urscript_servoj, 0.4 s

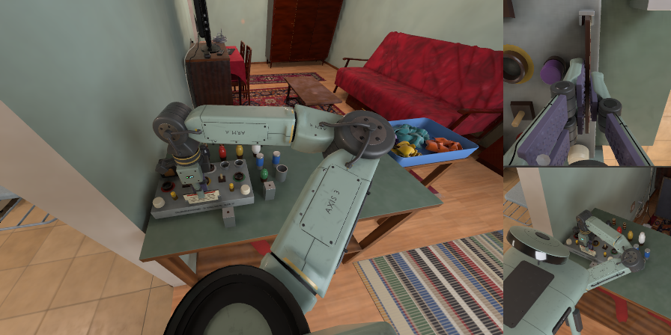R joints 54 107 -77 128 -68 89 -14, 576 86 97, 0 0 -100, -100 0 0, 3. Torso joints 618. Base. Camera 236 -15 530, 69 -13 -71, -18 -98 0
servoj([0.9387, 1.8759, -1.3377, 2.2263, -1.1919, 1.5608, -0.2524])
rq_move(249)
set_torso([0.618])
set_base([0.000, 0.000, 0.0000])

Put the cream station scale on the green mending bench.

servoj([0.9406, 1.8901, -1.3076, 2.2111, -1.1623, 1.5800, -0.2592])
rq_move(255)
set_base([0.000, 0.000, 0.0001])
